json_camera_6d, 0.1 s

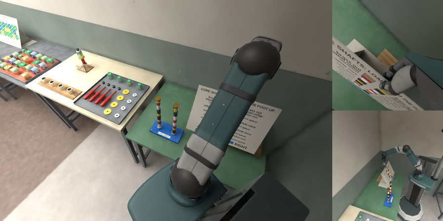R 372 -61 795, -26 92 30, 36 -19 91, 0, tips 15 37 124, 21 48 125, 3 50 124. Base. Head -36 52. Camera 1645, 0 -62 -78
{"arm": {"position": [0.372, -0.061, 0.795], "rotation": [-0.897, -0.346, 0.275, 0.356, -0.195, 0.914], "gripper": 0.000, "thumb": [0.015, 0.037, 0.124], "index": [0.021, 0.048, 0.125], "middle": [0.003, 0.050, 0.124]}, "base": [0.000, 0.000, 0.000], "head": [-0.621, 0.902]}

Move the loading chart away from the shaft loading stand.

{"arm": {"position": [0.374, -0.026, 0.767], "rotation": [-0.893, -0.355, 0.277, 0.357, -0.183, 0.916], "gripper": 0.001, "thumb": [0.019, 0.069, 0.108], "index": [0.018, 0.027, 0.113], "middle": [0.005, 0.041, 0.118]}, "base": [0.000, 0.000, 0.000], "head": [-0.620, 0.902]}
